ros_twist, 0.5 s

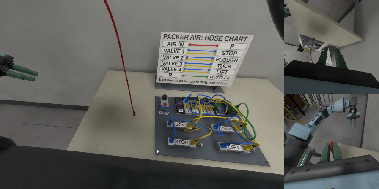R 392 160 565, -34 66 -67, 89 46 0, 12. L 463 523 252, 26 -70 -67, 94 34 0, 26. Base. Head 5 50. Camera 175 7 523, 64 6 -76, 9 -100 0

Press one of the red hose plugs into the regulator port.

right_twist: {linear: {x: 0.018, y: 0.030, z: -0.177}, angular: {x: 0.00, y: -0.01, z: 0.04}}
right_gripper: {position: 0.000}
left_twist: {linear: {x: 0.000, y: 0.000, z: 0.000}, angular: {x: 0.00, y: 0.00, z: 0.00}}
left_gripper: {position: 0.026}
cmd_vel: {linear: {x: 0.000, y: 0.000}, angular: {z: 0.000}}
head: {pan: 0.00, tilt: 0.00}
